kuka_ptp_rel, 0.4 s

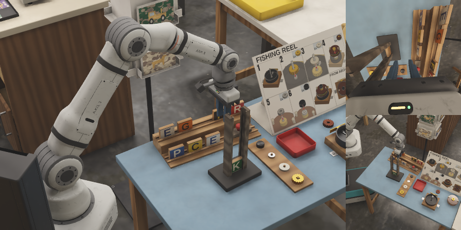R joints 38 34 92 0 54 3, 516 -352 984, -1 0 -100, 65 76 -1, 28. Torso joints 511. Base. Camera -924 -716 2177, 73 27 -63, 33 -94 -3

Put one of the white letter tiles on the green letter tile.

PTP_REL {A1 -5.97, A2 6.59, A3 -2.00, A4 -0.35, A5 -4.49, A6 9.80}
